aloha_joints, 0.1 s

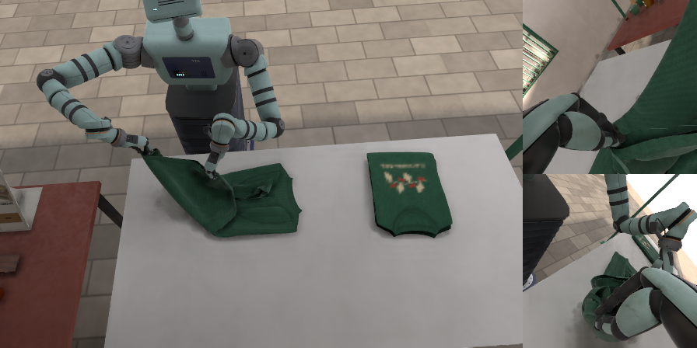R joints 95 70 -77 103 150 -74 -33, 463 -134 211, -1 0 -100, -16 99 0, 0, tips 11 28 104, 18 38 104, 3 39 104. L joints 50 28 -17 115 77 -122 65, 530 119 162, 5 -2 -100, -92 39 -5, 0, tips 11 -40 104, 18 -38 104, 2 -38 106. Torso joints 216. Base. Camera 1164 359 1284, -49 -5 -87, -3 100 -4
[0.868, 0.492, -0.298, 2.000, 1.339, -2.129, 1.133, 0.00, 0.011, -0.040, 0.104, 0.018, -0.038, 0.104, 0.002, -0.038, 0.106, 1.651, 1.220, -1.336, 1.800, 2.613, -1.287, -0.579, 0.00, 0.011, 0.028, 0.104, 0.018, 0.038, 0.104, 0.003, 0.039, 0.104, 0.216, 0.000, 0.000, 0.000]

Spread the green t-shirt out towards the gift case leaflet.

[0.868, 0.492, -0.297, 1.999, 1.339, -2.127, 1.132, 0.00, 0.015, -0.062, 0.094, 0.015, -0.024, 0.097, 0.005, -0.030, 0.101, 1.665, 1.173, -1.334, 1.815, 2.595, -1.274, -0.552, 0.00, 0.014, 0.049, 0.096, 0.016, 0.026, 0.097, 0.004, 0.034, 0.102, 0.216, 0.011, -0.003, -0.032]
